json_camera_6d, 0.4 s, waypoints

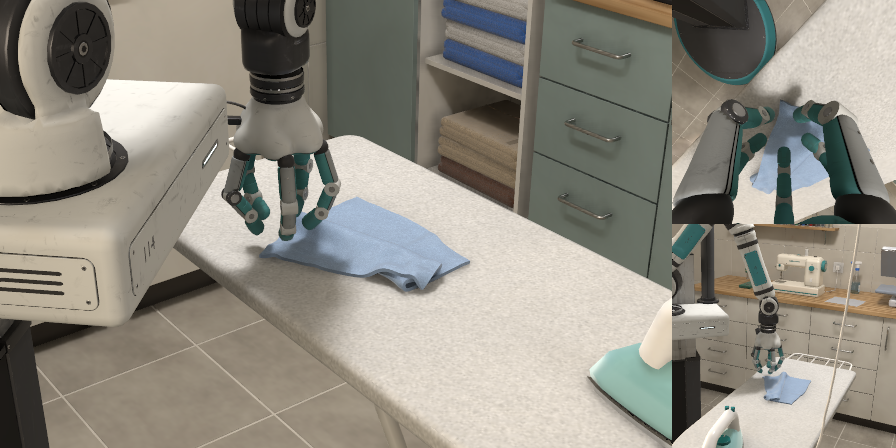R -63 -9 1263, 1 89 46, 87 -23 43, 46, tips 0 -32 147, 30 -10 146, 18 25 147, -18 25 146, -29 -10 147. Camera 1498, -1 -89 -45
{"arm": {"position": [-0.063, -0.009, 1.263], "rotation": [-0.492, -0.394, 0.776, 0.871, -0.232, 0.434], "gripper": 0.046, "thumb": [0.000, -0.032, 0.147], "index": [0.030, -0.010, 0.146], "middle": [0.018, 0.025, 0.147], "ring": [-0.018, 0.025, 0.146], "little": [-0.029, -0.010, 0.147]}}

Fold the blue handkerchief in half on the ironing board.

{"arm": {"position": [-0.060, 0.019, 1.288], "rotation": [-0.398, -0.419, 0.816, 0.917, -0.190, 0.350], "gripper": 0.047, "thumb": [0.000, -0.031, 0.147], "index": [0.030, -0.010, 0.146], "middle": [0.018, 0.025, 0.147], "ring": [-0.019, 0.026, 0.146], "little": [-0.029, -0.009, 0.147]}}
